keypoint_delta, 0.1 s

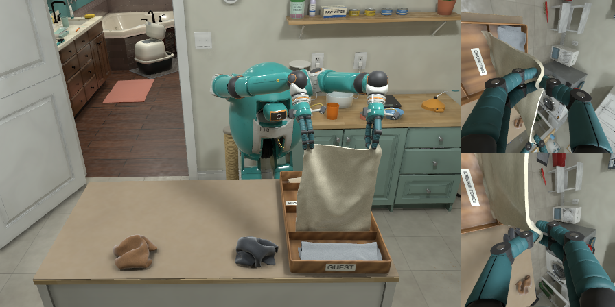R 241 680 1271, 9 76 -64, -4 -64 -77, 0, tips 0 -5 146, 12 5 148, -12 4 146. L 463 686 1262, -14 76 -63, -2 -64 -77, 0, tips 0 8 143, 12 -8 144, -12 -6 144. Base. Camera 1878, -2 48 87, 100 3 0

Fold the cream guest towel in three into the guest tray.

R500500509500503503500503503t500526484i500479489m500482491 L500501508500503504500502505t500482490i500515493m500512494 B500500500
